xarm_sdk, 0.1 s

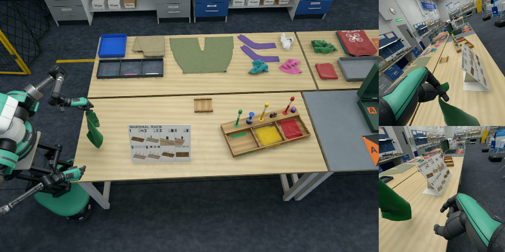R 430 -175 220, -1 67 -74, 100 1 0, 21, tips 15 21 124, 15 72 125, 6 44 74, -10 40 66, -21 39 60. L 495 120 378, 30 -14 -94, -86 -46 -21, 0, tips 7 -62 116, 22 -24 111, 6 -52 68, -10 -43 56, -22 -42 51. Base. Camera 1079 -851 1725, 2 53 -84, 100 -4 0
right.set_servo_cartesian([430.5, -175.5, 219.7, 180.0, -42.2, 90.7])
right.set_gripper_position(189)
right.move_thumb(14.7, 21.5, 124.2)
right.move_index(15.4, 72.0, 125.3)
right.move_middle(6.1, 43.5, 74.2)
right.move_ring(-10.1, 40.2, 66.3)
right.move_little(-20.8, 39.3, 59.5)
left.set_servo_cartesian([495.2, 120.1, 378.0, -167.5, -15.0, -65.2])
left.set_gripper_position(0)
left.move_thumb(7.3, -62.2, 116.0)
left.move_index(22.0, -24.1, 111.3)
left.move_middle(5.6, -51.9, 68.4)
left.move_ring(-10.1, -42.6, 55.7)
left.move_little(-21.7, -41.7, 50.8)
base.move(0.0, 0.0, 0.0)

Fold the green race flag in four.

right.set_servo_cartesian([429.6, -176.1, 219.8, 179.9, -44.2, 90.7])
right.move_thumb(14.9, 22.0, 124.4)
right.move_index(15.3, 72.0, 125.3)
right.move_middle(6.1, 43.6, 74.1)
right.move_ring(-10.2, 40.3, 66.7)
right.move_little(-20.5, 39.3, 59.5)
left.set_servo_cartesian([474.6, 97.4, 397.8, -167.2, -16.7, -68.3])
left.move_thumb(17.6, -78.8, 106.6)
left.move_index(22.8, -18.9, 107.2)
left.move_middle(5.8, -48.5, 67.5)
left.move_ring(-10.6, -42.2, 56.3)
left.move_little(-21.0, -40.9, 51.6)
base.move(0.0, 0.3, 0.0)
